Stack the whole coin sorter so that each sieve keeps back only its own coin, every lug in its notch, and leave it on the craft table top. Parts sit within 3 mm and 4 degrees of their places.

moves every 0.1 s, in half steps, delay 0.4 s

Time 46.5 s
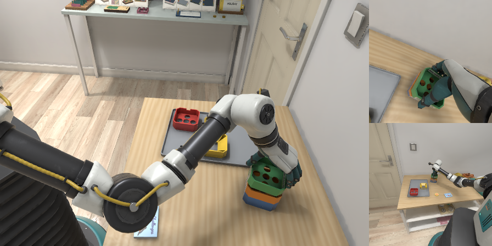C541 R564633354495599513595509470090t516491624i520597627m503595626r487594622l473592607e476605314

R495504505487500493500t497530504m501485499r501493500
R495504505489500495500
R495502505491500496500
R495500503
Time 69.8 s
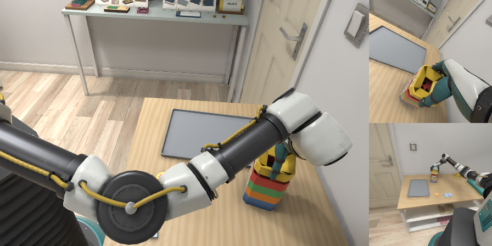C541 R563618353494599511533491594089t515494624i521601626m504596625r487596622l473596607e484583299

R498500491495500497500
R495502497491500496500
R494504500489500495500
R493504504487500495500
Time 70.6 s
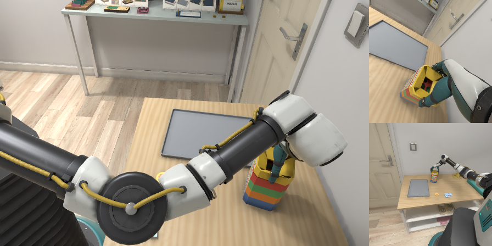C541 R563621352497600505532496595089t515494624i521601626m504596625r487596622l473596607e483584300

hold
hold
hold
hold
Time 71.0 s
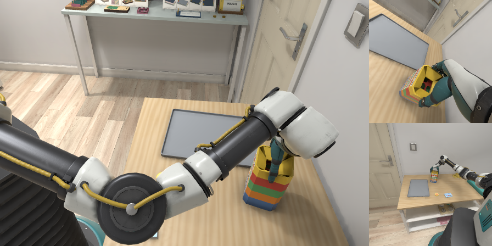C541 R563622353500600500533500595089t515494624i521601626m504596626r487596622l473596607e483586300

R496496499
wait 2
Rt500515502i500493502m500494500r500496500
Rt499500500i500499500m500500501r500500501
Rt500498500i500501500m500502500r500502500l500502499
Rt500497500i500503499m500504500r500505500l500504498
Rt501493498i500511495m500512498r500512498l500510494
Rt501493497i500511494m500511498r500511498l500509495
Rt500496498i500509495
Rt500499499i500503498r500503499l499503498
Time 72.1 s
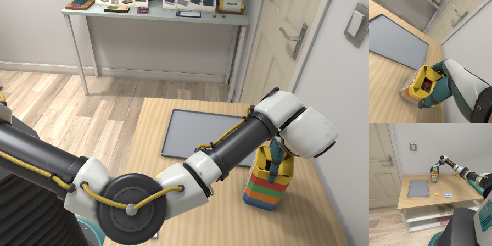C541 R563622353500600500532500595094t514490624i521601626m504597626r487597622l473596606e483586300

Ri501500500
hold
R494484498i500502499
R494460500i500502499
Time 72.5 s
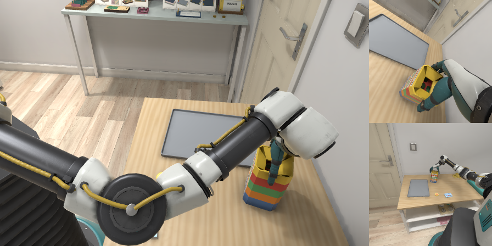C541 R563622353500600500532500595096t515484621i521609623m504609624r487609620l473603603e483586300

R496438491
R502428476500502500500
R511440451500506500500
R519462428500508500500
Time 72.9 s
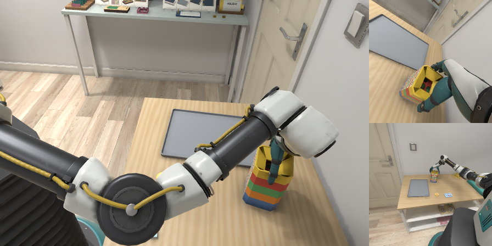C541 R562620353500600500532500595096t515484621i521606624m504609624r487610620l473602603e483586300

R521480412500510500500
R520484406502510501500
R518480406502510501500
R518476407500510500500
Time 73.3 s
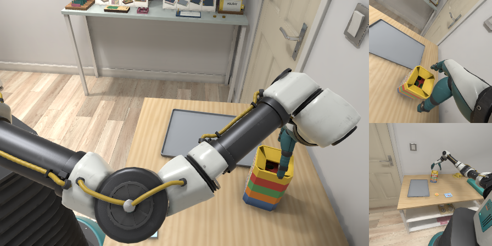C541 R564609347500600500535500594096t515484621i521605624m504609624r487610620l473602603e484580298

R517476420500510500500
R513482435
R504490460500504500500
R498494483498502499500
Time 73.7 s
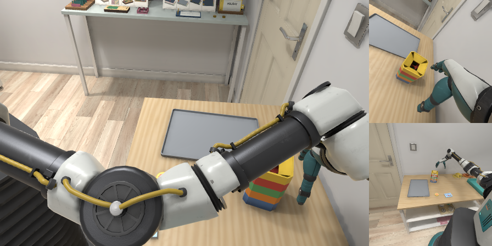C541 R569606328499600501541499591096t515484621i521605624m504609624r487610620l473602603e484573292

hold
hold
hold
hold
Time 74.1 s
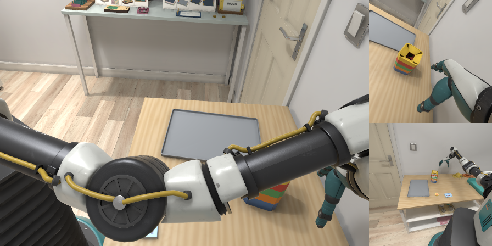C541 R573603317499600501545499589096t515484621i521605624m504609624r487610620l473602603e485570296

R492498500
hold
hold
hold
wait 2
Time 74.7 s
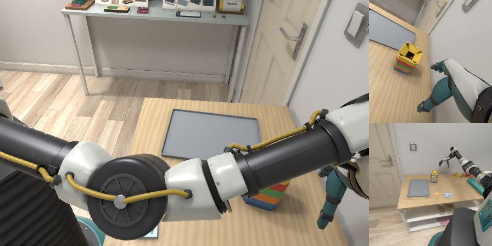C541 R573603317499600501545500589096t515484621i521605624m504609624r487610620l473602603e485570296

hold
hold
hold
hold
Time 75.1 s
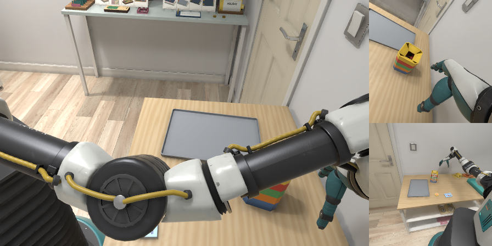C541 R573603317499600501545500589096t515484621i521605624m504609624r487610620l473602603e485570296

hold
hold
hold
hold
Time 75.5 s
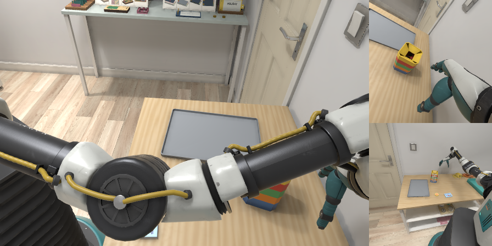C541 R573603317499600501545500589096t515484621i521606624m504609624r487610620l473603603e485570296

hold
hold
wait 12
Rl499502498
done
